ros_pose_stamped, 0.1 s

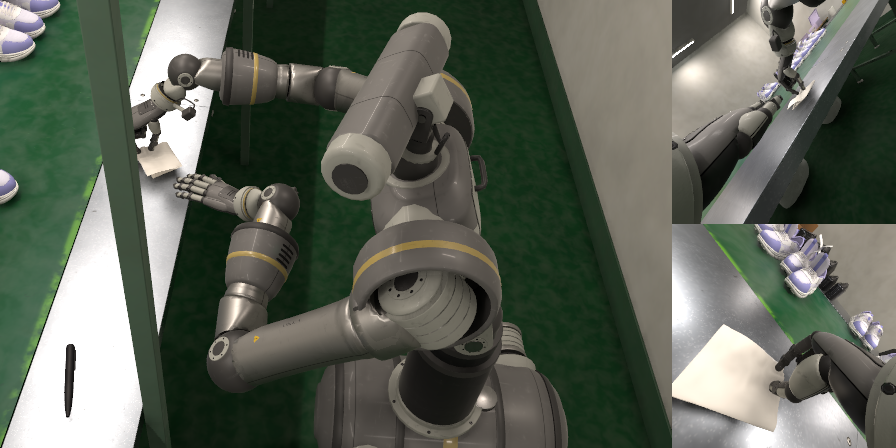R 687 -408 819, 0 1 -100, 95 31 1, 6, tips 13 26 105, 18 53 106, 5 36 58, -8 34 51, -18 33 47. L 513 -215 838, 35 -14 -93, -78 50 -37, 25, tips 47 -87 62, 23 -120 81, 3 -129 86, -15 -122 82, -33 -103 71. Camera 360 800 1910, -6 -69 -73, -99 -2 11
right_pose: {position: {x: 0.6869, y: -0.4085, z: 0.8189}, orientation: {x: -0.589, y: -0.808, z: -0.005, w: 0.002}}
right_gripper: {position: 0.0058}
right_thumb: {thumb_x: 0.0128, thumb_y: 0.0264, thumb_z: 0.1046}
right_index: {index_x: 0.0177, index_y: 0.0532, index_z: 0.1059}
right_middle: {middle_x: 0.0053, middle_y: 0.0365, middle_z: 0.0576}
right_ring: {ring_x: -0.0080, ring_y: 0.0342, ring_z: 0.0512}
right_little: {little_x: -0.0180, little_y: 0.0329, little_z: 0.0468}
left_pose: {position: {x: 0.5129, y: -0.2149, z: 0.8375}, orientation: {x: -0.477, y: 0.858, z: -0.151, w: 0.119}}
left_gripper: {position: 0.0247}
left_thumb: {thumb_x: 0.0469, thumb_y: -0.0873, thumb_z: 0.0624}
left_index: {index_x: 0.0225, index_y: -0.1203, index_z: 0.0810}
left_middle: {middle_x: 0.0032, middle_y: -0.1288, middle_z: 0.0858}
left_ring: {ring_x: -0.0152, ring_y: -0.1217, ring_z: 0.0817}
left_little: {little_x: -0.0334, little_y: -0.1032, little_z: 0.0715}

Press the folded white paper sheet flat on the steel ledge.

right_pose: {position: {x: 0.6983, y: -0.4384, z: 0.8159}, orientation: {x: -0.589, y: -0.808, z: -0.003, w: 0.002}}
right_gripper: {position: 0.0044}
right_thumb: {thumb_x: 0.0127, thumb_y: 0.0275, thumb_z: 0.1040}
right_index: {index_x: 0.0176, index_y: 0.0520, index_z: 0.1057}
right_ring: {ring_x: -0.0081, ring_y: 0.0343, ring_z: 0.0510}
right_little: {little_x: -0.0176, little_y: 0.0329, little_z: 0.0477}
left_pose: {position: {x: 0.5130, y: -0.2151, z: 0.8369}, orientation: {x: -0.477, y: 0.858, z: -0.150, w: 0.119}}
left_gripper: {position: 0.0251}
left_thumb: {thumb_x: 0.0466, thumb_y: -0.0868, thumb_z: 0.0624}
left_index: {index_x: 0.0226, index_y: -0.1203, index_z: 0.0809}
left_middle: {middle_x: 0.0032, middle_y: -0.1281, middle_z: 0.0863}
left_ring: {ring_x: -0.0150, ring_y: -0.1212, ring_z: 0.0823}
left_little: {little_x: -0.0331, little_y: -0.1024, little_z: 0.0722}
